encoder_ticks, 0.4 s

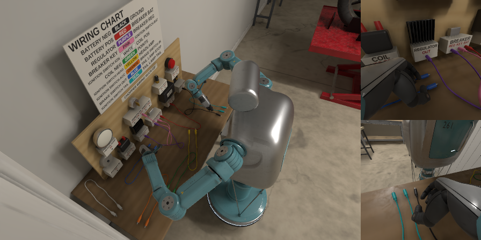R joints 102 39 -112 97 -60 92 108, 369 -239 853, -23 -51 -83, -74 65 -19, 10, tips 18 29 106, 18 66 108, 6 43 74. L joints 62 64 -69 103 69 -31 51, 552 227 830, 0 -58 -82, -100 0 0, 11, tips 18 -29 106, 18 -65 107, 6 -44 74. Torso joints 235. Base. Camera 15 678 1927, 35 -52 -78, -87 -49 -6
3211,2486,779,3155,1368,3098,3282,10,18,29,106,18,66,108,6,43,74,2751,2772,1263,3224,2833,1701,2631,11,18,-29,106,18,-65,107,6,-44,74,235,0,0,2048

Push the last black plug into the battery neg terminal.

3184,2561,790,3178,1418,3020,3366,11,18,29,106,18,66,108,6,43,74,2751,2772,1263,3224,2832,1700,2632,10,18,-29,106,18,-65,107,6,-44,74,235,0,0,2048
